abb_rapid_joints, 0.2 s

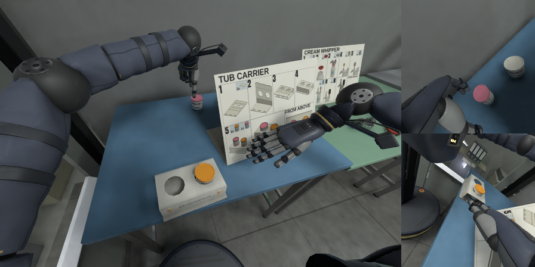R joints -28 98 31 121 131 -69 -64, 356 -279 72, 0 2 -100, -5 100 2, 30, tips 55 104 74, 27 144 97, 4 153 102, -18 145 98, -40 123 85. L joints 107 3 -98 58 77 -72 59, 688 -29 143, 0 0 -100, -100 -1 0, 75, tips 15 -2 125, 23 -91 126, 6 -92 126, -10 -40 66, -22 -39 60. Torso joints 525. Base. Camera 131 -8 438, 70 -6 -71, -9 -100 0
T_ROB_R: MoveAbsJ [-27.9,98.3,31.4,121.5,131.5,-69.5,-63.7], vmax, fine, tool0;
T_ROB_R: g_MoveTo 29.6;
T_ROB_R: Set_thumb [55.4,103.8,74.1];
T_ROB_R: Set_index [26.7,143.7,96.8];
T_ROB_R: Set_middle [4.3,153.1,102.1];
T_ROB_R: Set_ring [-17.7,144.6,97.6];
T_ROB_R: Set_little [-40.2,122.6,85.3];
T_ROB_L: MoveAbsJ [106.5,3.4,-98.0,58.4,76.7,-72.2,58.7], vmax, fine, tool0;
T_ROB_L: g_MoveTo 74.9;
T_ROB_L: Set_thumb [15.2,-1.6,124.5];
T_ROB_L: Set_index [23.5,-91.1,125.9];
T_ROB_L: Set_middle [6.3,-92.0,125.6];
T_ROB_L: Set_ring [-9.6,-40.5,65.6];
T_ROB_L: Set_little [-21.5,-39.2,59.5];
Set_torso [525.0];
Set_base [0.0,0.0,0.0];

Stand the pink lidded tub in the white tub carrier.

T_ROB_R: MoveAbsJ [-27.9,98.2,31.4,121.4,131.5,-69.6,-63.8], vmax, fine, tool0;
T_ROB_R: g_MoveTo 29.5;
T_ROB_R: Set_index [26.8,143.9,96.5];
T_ROB_R: Set_middle [4.3,152.9,101.7];
T_ROB_R: Set_ring [-17.7,144.4,97.7];
T_ROB_L: MoveAbsJ [102.0,-2.8,-96.4,41.9,78.8,-66.2,43.5], vmax, fine, tool0;
T_ROB_L: g_MoveTo 75.0;
T_ROB_L: Set_thumb [15.4,-1.5,124.4];
T_ROB_L: Set_index [23.6,-90.8,125.8];
T_ROB_L: Set_middle [6.3,-92.2,125.6];
T_ROB_L: Set_ring [-9.6,-40.5,65.7];
T_ROB_L: Set_little [-21.4,-39.2,59.7];
